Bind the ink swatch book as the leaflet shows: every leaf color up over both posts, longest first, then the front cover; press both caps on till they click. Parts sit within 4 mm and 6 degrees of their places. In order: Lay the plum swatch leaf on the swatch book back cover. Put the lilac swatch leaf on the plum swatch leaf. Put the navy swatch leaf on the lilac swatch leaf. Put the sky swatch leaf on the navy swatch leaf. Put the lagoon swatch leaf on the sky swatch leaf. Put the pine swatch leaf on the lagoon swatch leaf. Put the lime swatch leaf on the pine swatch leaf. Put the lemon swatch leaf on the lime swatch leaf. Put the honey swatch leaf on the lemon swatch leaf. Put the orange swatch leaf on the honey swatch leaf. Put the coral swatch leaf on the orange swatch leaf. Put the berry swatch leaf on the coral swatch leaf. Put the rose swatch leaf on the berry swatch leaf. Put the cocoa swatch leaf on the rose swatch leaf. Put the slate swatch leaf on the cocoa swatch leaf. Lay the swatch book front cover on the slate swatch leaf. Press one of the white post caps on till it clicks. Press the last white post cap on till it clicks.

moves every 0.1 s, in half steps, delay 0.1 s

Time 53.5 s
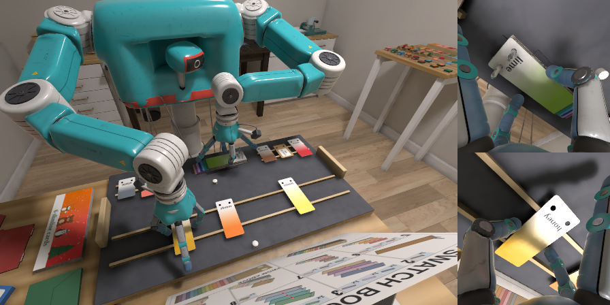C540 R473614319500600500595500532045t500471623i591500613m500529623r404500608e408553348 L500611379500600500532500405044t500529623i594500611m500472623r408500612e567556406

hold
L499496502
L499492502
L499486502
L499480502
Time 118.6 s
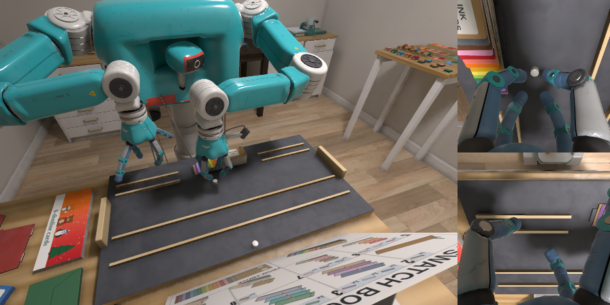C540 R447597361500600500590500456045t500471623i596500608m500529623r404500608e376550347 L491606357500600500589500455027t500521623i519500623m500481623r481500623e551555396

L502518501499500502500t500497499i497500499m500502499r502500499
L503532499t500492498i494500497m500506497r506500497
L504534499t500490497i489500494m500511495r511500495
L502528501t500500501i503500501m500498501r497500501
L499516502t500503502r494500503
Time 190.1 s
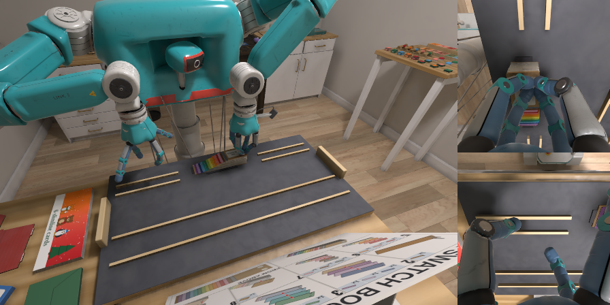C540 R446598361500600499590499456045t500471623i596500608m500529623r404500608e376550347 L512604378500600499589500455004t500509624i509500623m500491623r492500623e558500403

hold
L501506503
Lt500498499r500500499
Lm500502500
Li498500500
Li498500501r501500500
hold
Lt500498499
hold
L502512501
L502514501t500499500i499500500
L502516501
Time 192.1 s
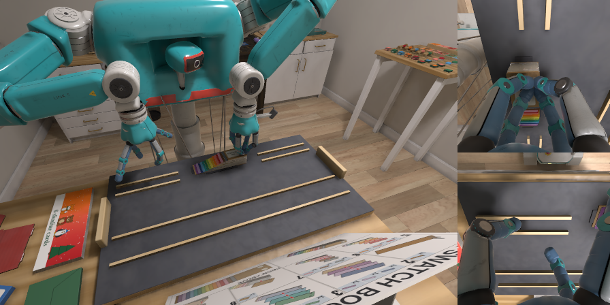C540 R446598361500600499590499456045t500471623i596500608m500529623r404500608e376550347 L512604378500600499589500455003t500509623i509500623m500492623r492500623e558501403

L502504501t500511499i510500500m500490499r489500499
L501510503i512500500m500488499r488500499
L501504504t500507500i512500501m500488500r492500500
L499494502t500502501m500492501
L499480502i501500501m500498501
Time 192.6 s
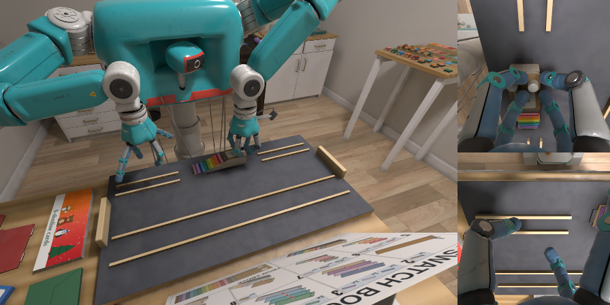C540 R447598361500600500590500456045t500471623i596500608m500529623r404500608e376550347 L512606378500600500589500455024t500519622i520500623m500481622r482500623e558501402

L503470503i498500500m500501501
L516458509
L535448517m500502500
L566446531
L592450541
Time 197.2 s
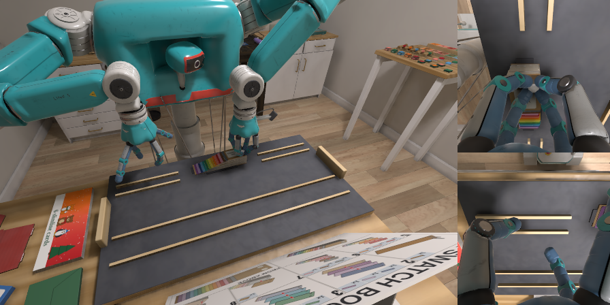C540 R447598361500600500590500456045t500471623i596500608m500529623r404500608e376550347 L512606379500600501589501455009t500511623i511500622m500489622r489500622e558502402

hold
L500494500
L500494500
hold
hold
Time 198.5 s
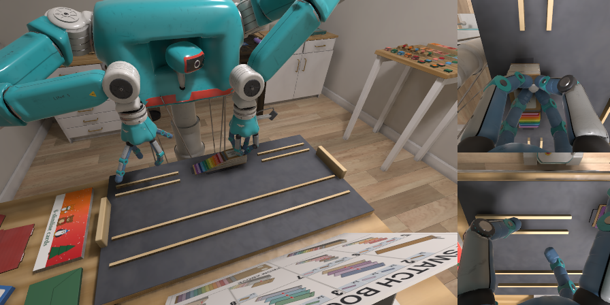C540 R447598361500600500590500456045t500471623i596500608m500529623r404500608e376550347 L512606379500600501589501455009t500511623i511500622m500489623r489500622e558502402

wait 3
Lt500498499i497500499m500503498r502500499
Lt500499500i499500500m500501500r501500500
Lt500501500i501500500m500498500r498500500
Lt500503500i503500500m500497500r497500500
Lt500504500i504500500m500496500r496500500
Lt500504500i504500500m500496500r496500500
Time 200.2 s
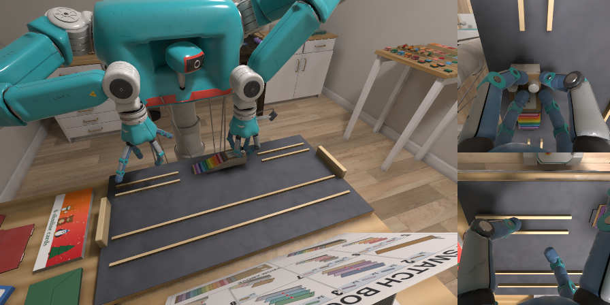C540 R447598361500600500590500456045t500471623i596500608m500529623r404500608e376550347 L512606379500600501589501455022t500518623i518500623m500482623r482500623e558502402

L499480502
L499472502
L509460505
L524450511
L550442522
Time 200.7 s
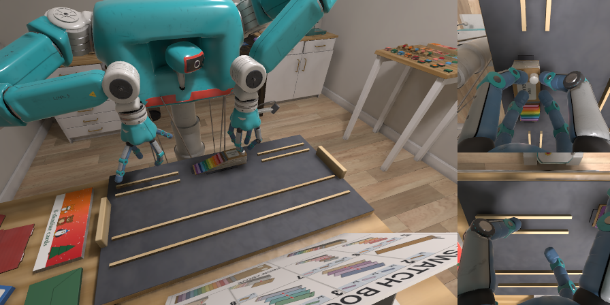C540 R447598361500600500590500456045t500471623i596500608m500529623r404500608e376550347 L513599379500600501589500455022t500518623i518500623m500482623r482500623e560499405

L577440534
L593448543
L595462544500500500500e569482595
L577474536
L549486525
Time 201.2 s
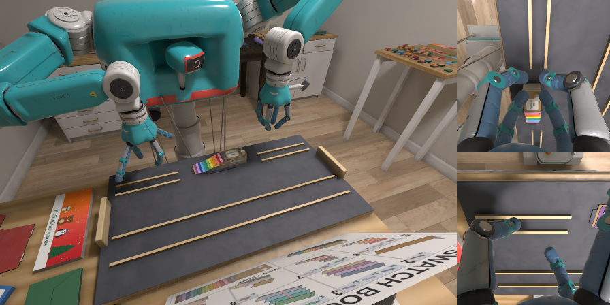C540 R447598361500600500590500456045t500471623i596500608m500529623r404500608e376550347 L534587388499600500589501455022t500518623i518500623m500482623r482500623e577491426

L523494513
L509496505
hold
hold
hold
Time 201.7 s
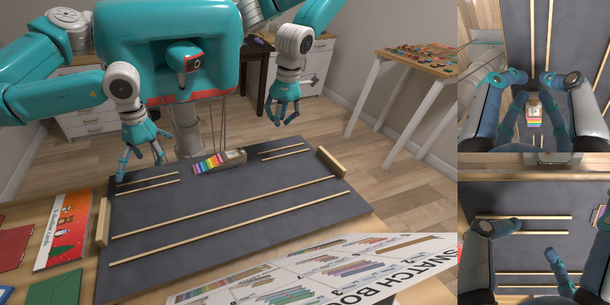C540 R447598361500600500590500456045t500471623i596500608m500529623r404500608e376550347 L539586391499600500589501455022t500518623i518500623m500482623r482500623e582491433

hold
hold
hold
hold
hold
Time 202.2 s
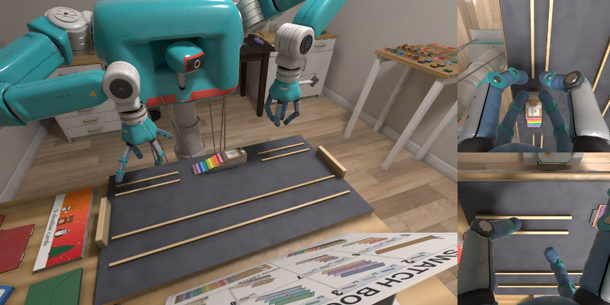C540 R447598361500600500590500456045t500471623i596500608m500529623r404500608e376550347 L539586391500600500589501455022t500518623i518500623m500482623r482500623e581491433

done
